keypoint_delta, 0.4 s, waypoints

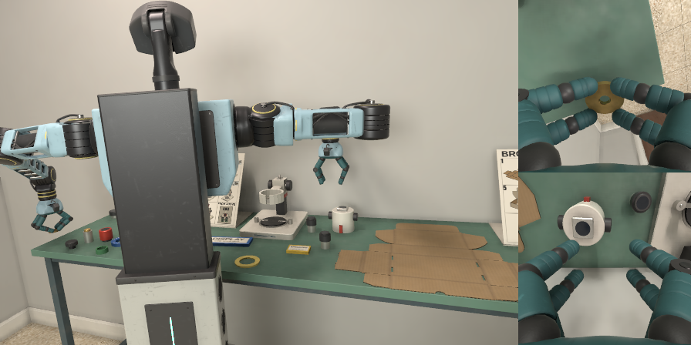R 235 302 1254, 0 100 0, -94 0 34, 50, tips 19 -33 131, 19 33 131, -19 33 131, -19 -32 131. L -799 443 1292, 0 100 0, -70 0 -72, 10, tips 19 12 108, 19 -14 108, -19 -15 110, -19 15 110. Base. Camera 1262, -1 20 98, 100 7 0

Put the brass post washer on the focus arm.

R500500500497500502505500499t500500500i500500500m500500500r500498500 L546446495507500507493500494t500492494i500513491m500514489r500485489 B500500500
